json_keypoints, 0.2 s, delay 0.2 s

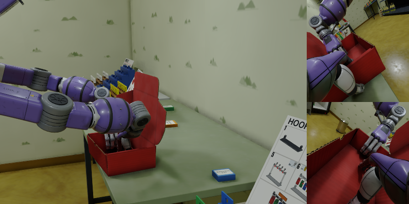R 606 -33 815, 2 3 -100, -14 99 2, 96, tips 15 -10 123, 21 106 124, 4 106 125, -13 106 122. L 566 125 821, 1 -14 -99, -4 99 -14, 28, tips 15 -29 124, 21 -72 125, 4 -71 125, -13 -68 122. Base. Camera 344 -1295 1305, 28 94 -21, 96 -29 -3
{"right": {"points": [604.6, -36.2, 935.3, 614.6, -90.5, 814.0, 598.2, 24.3, 816.7], "thumb": [15.3, -9.6, 122.8], "index": [21.3, 105.5, 124.3], "middle": [4.0, 106.4, 125.2], "ring": [-12.7, 106.4, 122.0]}, "left": {"points": [565.3, 141.8, 939.5, 565.4, 148.3, 817.3, 567.4, 100.8, 824.2], "thumb": [15.1, -28.8, 124.3], "index": [20.6, -72.3, 125.5], "middle": [4.5, -71.3, 125.3], "ring": [-12.5, -67.8, 121.9]}, "base": [0.0, 0.0, 0.000]}

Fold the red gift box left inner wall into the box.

{"right": {"points": [602.5, -34.9, 922.0, 611.0, -88.5, 802.7, 595.0, 15.9, 801.4], "thumb": [14.2, -7.2, 123.2], "index": [21.3, 105.9, 124.4], "middle": [6.0, 98.5, 127.6], "ring": [-12.7, 106.6, 121.9]}, "left": {"points": [567.2, 129.4, 938.0, 567.2, 135.0, 817.7, 568.0, 115.0, 818.4], "thumb": [18.5, -62.5, 109.5], "index": [20.5, -50.2, 119.3], "middle": [4.5, -59.6, 122.1], "ring": [-11.6, -61.9, 120.4]}}
